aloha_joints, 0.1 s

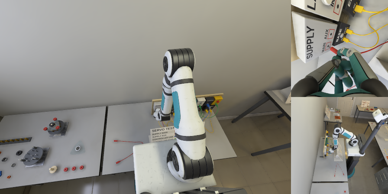R joints 0 50 137 1 -38 -144, 475 -3 979, 51 -1 -86, -68 60 -41, 17, tips 0 33 87, 7 -6 145, -8 -8 125, -5 1 142, 19 4 102. Torso joints 937. Base. Camera 16 176 1875, 59 -9 -80, -14 -99 0
[0.002, 0.871, 2.391, 0.017, -0.658, -2.512, 0.11, 0.000, 0.033, 0.087, 0.007, -0.006, 0.145, -0.008, -0.008, 0.125, -0.005, 0.001, 0.142, 0.019, 0.004, 0.102, 0.937, 0.000, 0.000, 0.000]

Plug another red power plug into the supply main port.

[0.004, 0.873, 2.383, 0.016, -0.652, -2.513, 0.17, 0.000, 0.028, 0.100, -0.007, 0.003, 0.134, -0.013, -0.018, 0.110, 0.010, -0.011, 0.127, 0.020, 0.006, 0.093, 0.937, 0.000, 0.000, 0.000]
